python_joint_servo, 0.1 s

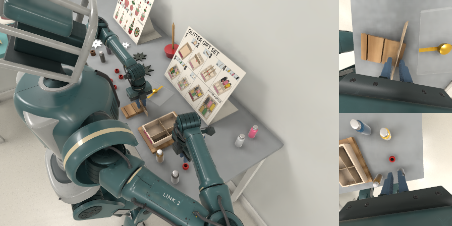R joints 75 64 -83 138 -99 91 -107, 302 -217 129, 0 0 -100, 1 -100 0, 14. L joints 77 51 -105 130 -113 77 -7, 306 172 36, 0 0 -100, 100 0 0, 20. Torso joints 399. Base. Camera 55 -528 868, 32 54 -78, 86 -51 0
right.servo_j([1.309, 1.122, -1.446, 2.413, -1.729, 1.580, -1.864])
right.gripper.move(0.014)
left.servo_j([1.335, 0.896, -1.830, 2.275, -1.980, 1.336, -0.121])
left.gripper.move(0.020)
torso.move(0.399)
base.move(0.000, 0.000, 0.000)

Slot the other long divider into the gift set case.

left.servo_j([1.336, 0.890, -1.828, 2.268, -1.969, 1.341, -0.116])
left.gripper.move(0.000)
